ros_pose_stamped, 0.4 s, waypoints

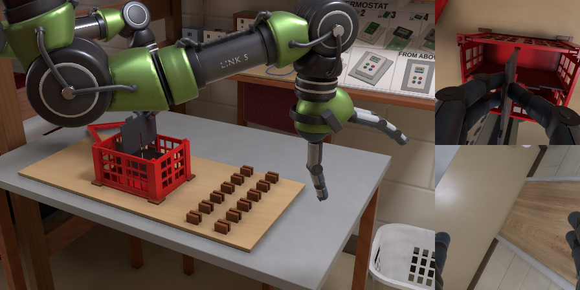R 592 -319 279, 59 -11 -80, 79 -15 60, 126, tips 0 -75 146, 12 74 147, -12 74 147. L 401 267 190, -13 15 -98, 58 -79 -19, 0, tips 0 7 144, 12 -8 146, -12 -8 146. Base. Camera 122 -867 626, 35 84 -41, 92 -39 -1
right_pose: {position: {x: 0.5920, y: -0.3191, z: 0.2787}, orientation: {x: 0.732, y: 0.604, z: 0.202, w: 0.243}}
right_gripper: {position: 0.1261}
right_thumb: {thumb_x: 0.0000, thumb_y: -0.0749, thumb_z: 0.1456}
right_index: {index_x: 0.0115, index_y: 0.0737, index_z: 0.1467}
right_middle: {middle_x: -0.0115, middle_y: 0.0737, middle_z: 0.1467}
left_pose: {position: {x: 0.4010, y: 0.2669, z: 0.1904}, orientation: {x: -0.945, y: -0.311, z: 0.037, w: 0.090}}
left_gripper: {position: 0.0000}
left_thumb: {thumb_x: 0.0000, thumb_y: 0.0068, thumb_z: 0.1441}
left_index: {index_x: 0.0115, index_y: -0.0080, index_z: 0.1458}
left_middle: {middle_x: -0.0115, middle_y: -0.0079, middle_z: 0.1461}
base: {forward: 0.0000, left: 0.0000, turn_left: 0.000}

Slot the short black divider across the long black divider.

right_pose: {position: {x: 0.5918, y: -0.3192, z: 0.2788}, orientation: {x: 0.732, y: 0.604, z: 0.202, w: 0.243}}
right_index: {index_x: 0.0115, index_y: 0.0736, index_z: 0.1468}
right_middle: {middle_x: -0.0115, middle_y: 0.0736, middle_z: 0.1468}
left_pose: {position: {x: 0.4016, y: 0.2683, z: 0.1807}, orientation: {x: -0.945, y: -0.311, z: 0.044, w: 0.090}}
left_gripper: {position: 0.0003}
left_thumb: {thumb_x: 0.0000, thumb_y: -0.0143, thumb_z: 0.1321}
left_index: {index_x: 0.0115, index_y: 0.0130, index_z: 0.1348}
left_middle: {middle_x: -0.0115, middle_y: 0.0140, middle_z: 0.1341}
